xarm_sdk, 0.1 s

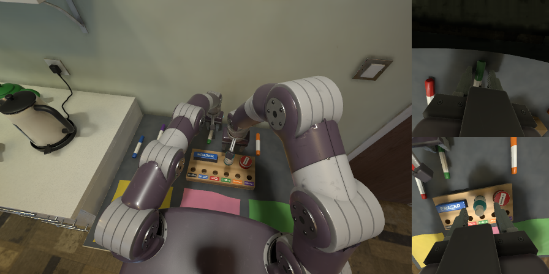R 437 -29 959, 18 0 -98, 2 -100 0, 60. L 632 78 822, 9 -1 -100, -8 -100 0, 38. Base. Head 10 55. Camera 14 13 1610, 57 10 -82, 17 -99 0
right.set_servo_cartesian([437.0, -28.9, 958.8, 179.9, -10.1, 1.0])
right.set_gripper_position(545)
left.set_servo_cartesian([631.7, 77.5, 821.9, 179.8, -5.0, -4.3])
left.set_gripper_position(340)
base.move(0.0, 0.0, 0.0)
head.move(9.5, 54.7)

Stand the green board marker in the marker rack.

right.set_servo_cartesian([459.8, -54.3, 966.1, 179.7, -8.6, 0.5])
right.set_gripper_position(500)
left.set_servo_cartesian([631.6, 77.9, 820.2, 179.8, -5.1, -4.4])
base.move(-0.1, 0.0, 0.0)
